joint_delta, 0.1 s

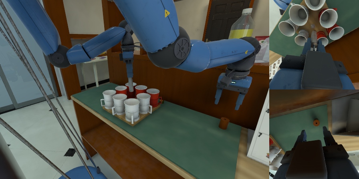R joints 24 29 65 3 -87 -22, 590 -426 137, 12 0 -99, -2 -100 0, 59. L joints -29 12 105 0 -114 159, 452 7 218, 5 -2 -100, 77 64 2, 24. Torso joints 711. Base. Camera -3 -444 393, 68 63 -38, 67 -74 -2

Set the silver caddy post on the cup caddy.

R506522420501560476500 L490496448502540538488 B500500500
